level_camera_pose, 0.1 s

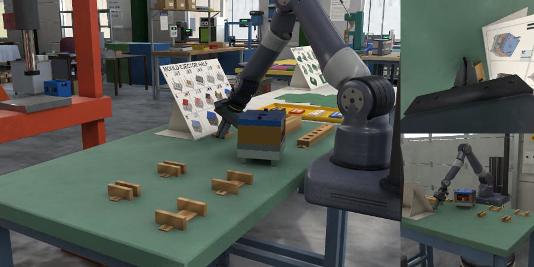R 71 378 1568, -37 86 36, -73 -51 46, 5. Base. Camera 1252, 0 23 97, 100 1 0
R518595642463586536427449546005 B500500500

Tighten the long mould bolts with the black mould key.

R518595642463586536427449546000
